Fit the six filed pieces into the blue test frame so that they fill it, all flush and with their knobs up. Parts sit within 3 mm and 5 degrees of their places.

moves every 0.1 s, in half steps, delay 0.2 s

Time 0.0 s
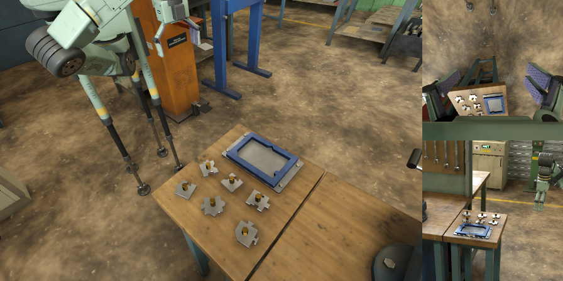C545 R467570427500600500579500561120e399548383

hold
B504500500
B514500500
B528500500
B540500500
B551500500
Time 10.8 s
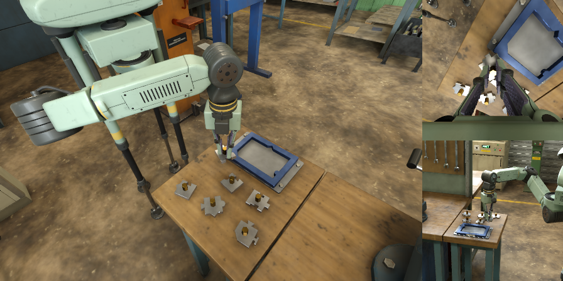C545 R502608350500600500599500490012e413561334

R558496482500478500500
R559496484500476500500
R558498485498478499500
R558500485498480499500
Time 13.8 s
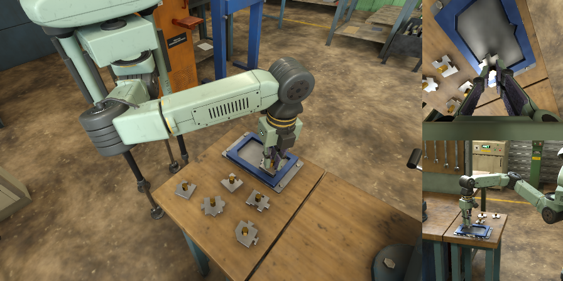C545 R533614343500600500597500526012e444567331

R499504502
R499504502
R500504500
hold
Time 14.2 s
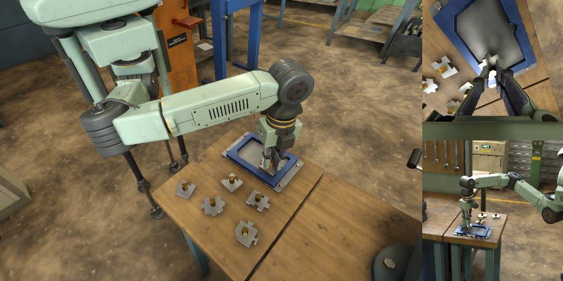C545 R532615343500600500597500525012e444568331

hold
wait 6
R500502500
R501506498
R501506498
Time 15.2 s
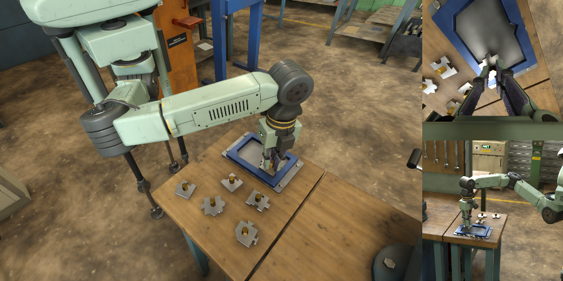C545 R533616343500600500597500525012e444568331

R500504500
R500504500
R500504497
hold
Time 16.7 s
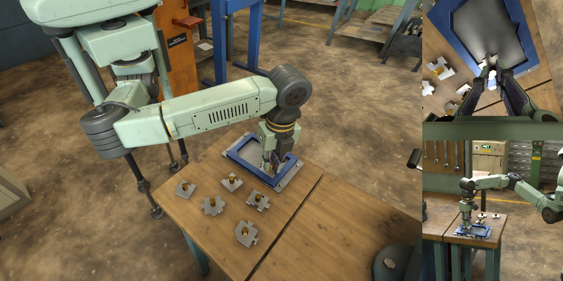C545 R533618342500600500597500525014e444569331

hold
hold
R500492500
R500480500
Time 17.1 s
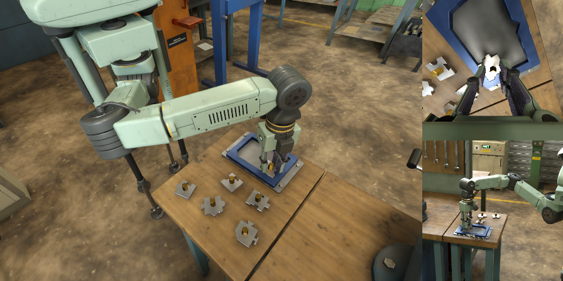C545 R533618342500600500597500525028e444569331

R502470501
R500466503
R500476500
hold
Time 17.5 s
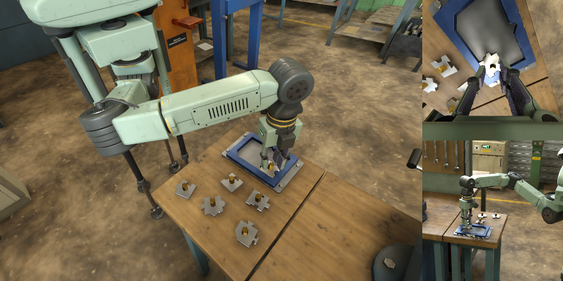C545 R533614342500600500597500525028e444567331

R500500500
hold
R497500500500500500505
R488494498
R475490496500502500500
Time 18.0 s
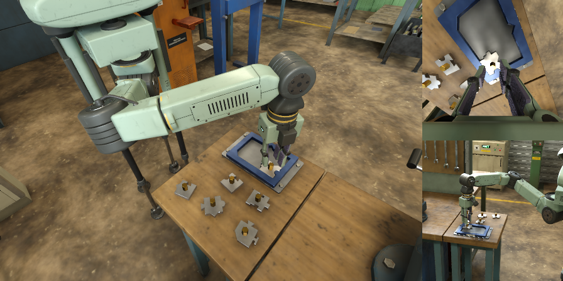C545 R533611342500600500597500525028e444566332

R456486490500504500497
R442488486500506500500
R436494484502506501500
R431498483502506501500
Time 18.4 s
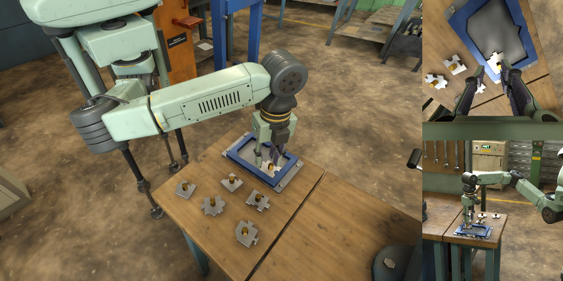C545 R527610341500600499597500524032e439565331

R430498485500506500500
R430498485500508500500
R430498485502508501500
R430500485502506501500
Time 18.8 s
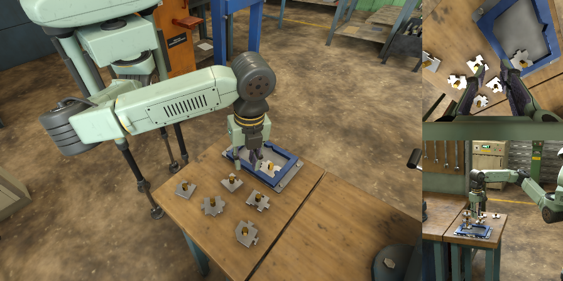C545 R513609338501600499598499519030e424566331

R432502486500506503500
R432504486500506503500
R432504486500506500500
R432502486500506500500
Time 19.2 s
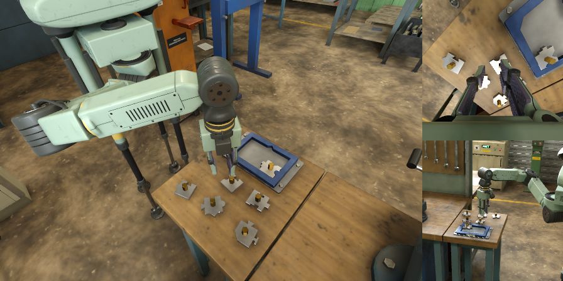C545 R497609335500600500599500514030e409567333

R432502486502506501500e436496528
R434504486502506501500e436474538
R446510487
R462516490499502502500
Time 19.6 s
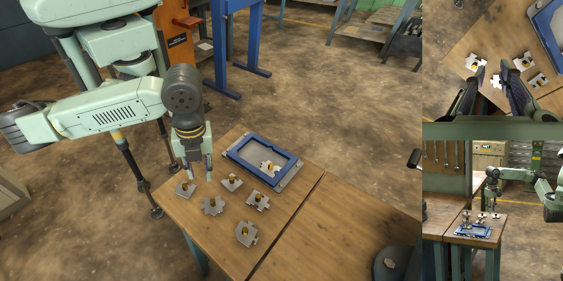C545 R482609331501600500600499509030e394569338

R479522494
R494520498
R499512502
hold
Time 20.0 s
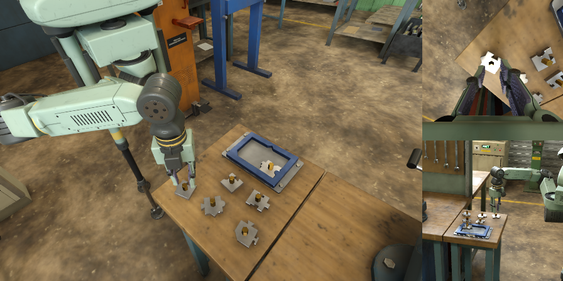C545 R473612329500600499600500507030e385568342

hold
hold
R500508500
R498516499
R498520499
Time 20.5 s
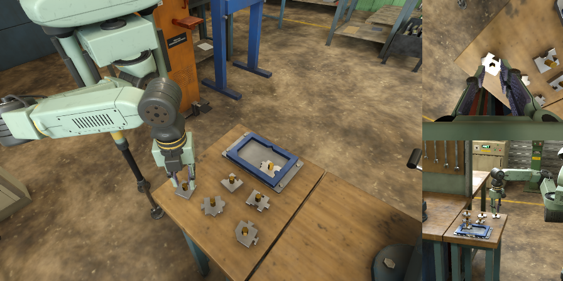C545 R473614329500600500600500507030e385569342

R498520499500498500500
R498516499
R498512499
R500508500
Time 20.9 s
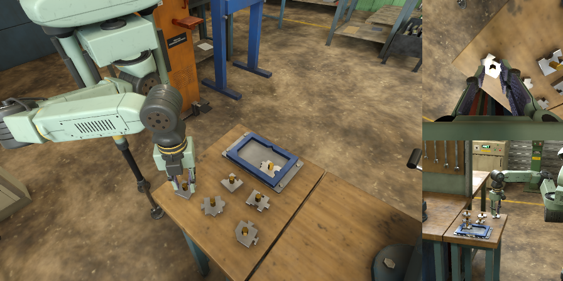C545 R473618329500600500600500508030e385571342

hold
hold
hold
R500500500500500500477
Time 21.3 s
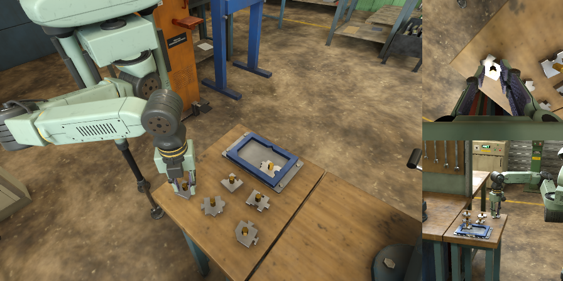C545 R473620329500600500600500508030e384572342

hold
hold
hold
hold
hold
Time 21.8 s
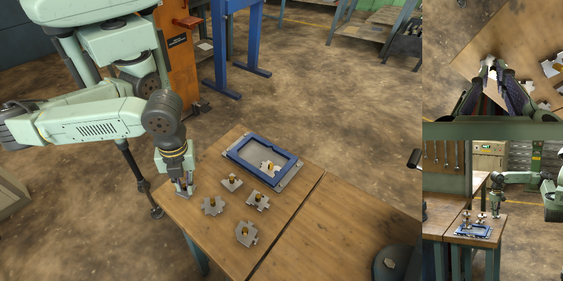C545 R473620329500600500600500508013e384572342

hold
hold
hold
hold
R500492500
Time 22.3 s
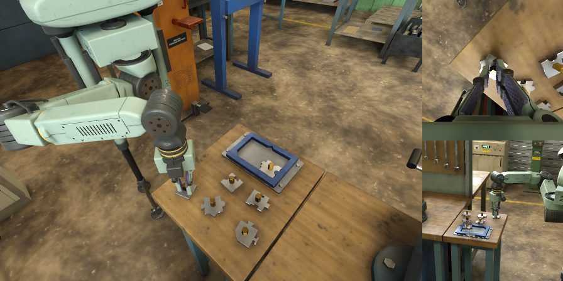C545 R473620329500600500600500508012e384572342

R500482500e499486504
R500468500
R503458503500498500500
R522452508500490500500
R541456515500482500500
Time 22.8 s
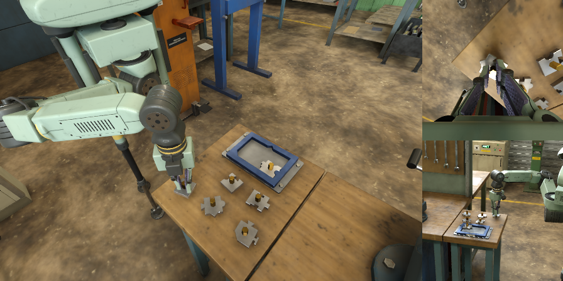C545 R473616329500600500600500508012e385569342

R552472519500476500500
R553488517500474500500
R554496516500472500500
R556498514501470498500
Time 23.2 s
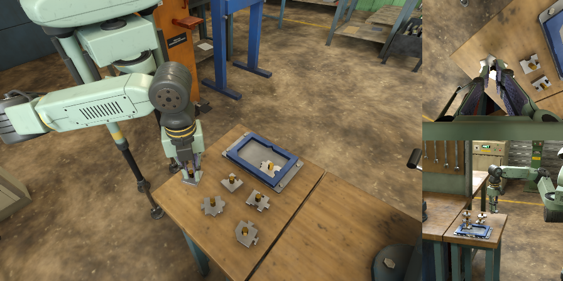C545 R480608332500600500598500520012e392565339

R553500517501468498500
R553500517500466500500
R555500518498466499500
R556500520498464499500
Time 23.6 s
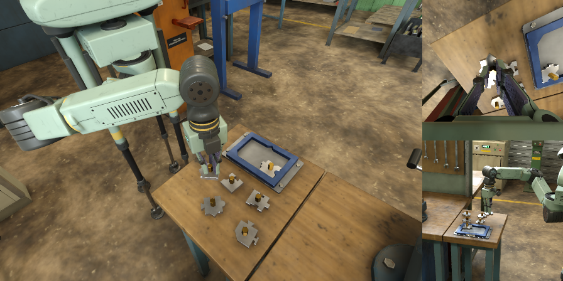C545 R492607335500600500591500542012e404566335

R556498520500462500500
R559496519500462500500
R559498516501464498500
R557498515500464497500
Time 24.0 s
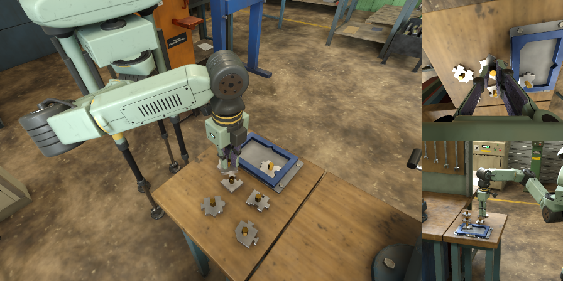C545 R504607339500600500576500565012e417567331

R556498517498466499500
R555496518500468500500
R557496518500468500500
R559498516498470499500
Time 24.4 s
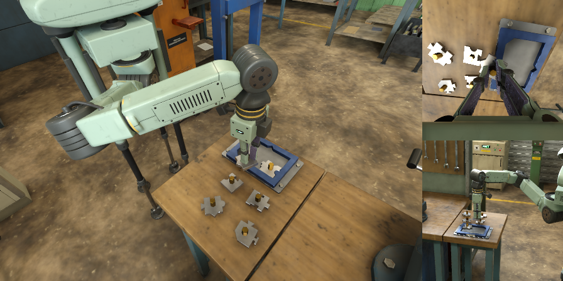C545 R517607343500600500556500583012e430568330

R559498516498472499500
R557500518501474498500
R559508519501478498500
R557516518498482499500
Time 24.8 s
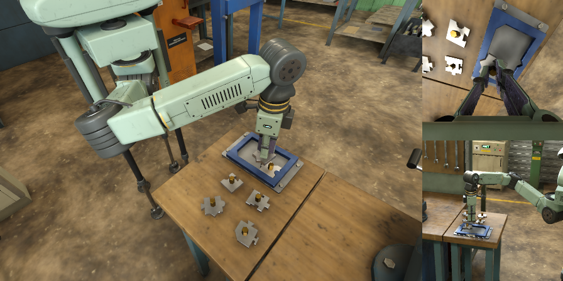C545 R530607347500600500535500594012e444568331

R537520512498490499500
R510518503
R498514499
R498512499
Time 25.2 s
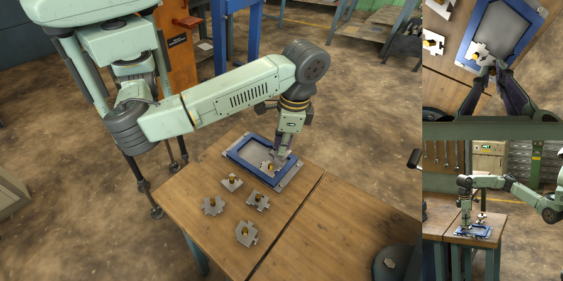C545 R541610351500600500522500597012e455570333

R502512501
R500508503
R499504502
hold
